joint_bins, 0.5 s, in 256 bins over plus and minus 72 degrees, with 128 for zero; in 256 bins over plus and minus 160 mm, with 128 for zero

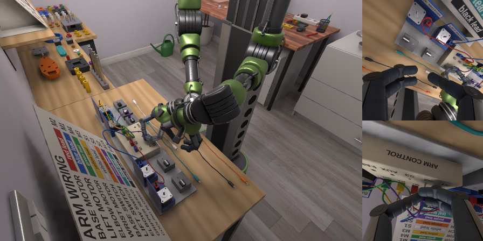R joints -58 16 44 -74 -84 -8, 504 85 873, 80 6 -59, -26 93 -26, 0, tips 0 -8 130, 12 1 128, -12 11 132. L joints 22 -4 104 50 -92 103, 463 258 979, 7 -16 -98, 48 -86 18, 17, tips 0 18 130, 12 -17 130, -12 -16 130. Torso joints 795. Base. Camera 722 606 1502, -43 -57 -70, -81 59 2

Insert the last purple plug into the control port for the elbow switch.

128 129 126 128 128 129 0 128 133 124 128 124 126 128 125 125 128 128 128 128 128 128 36 128 128 128 128 128 128 128 128 128 128 128 128 128
